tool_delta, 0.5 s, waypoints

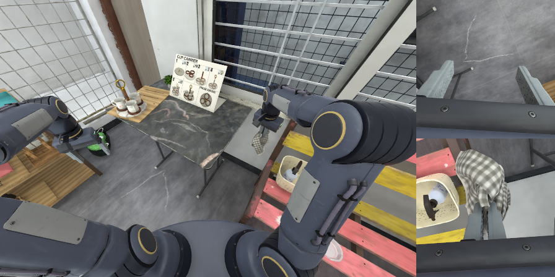R 264 483 461, 11 99 9, -72 2 70, 5. L -456 462 320, 0 100 0, -91 0 -42, 84. Base. Head 0 48. Camera 898, 0 75 67, 100 0 0

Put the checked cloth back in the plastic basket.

R425342566502508536499 L500500500500500500500 B500500500 E501500
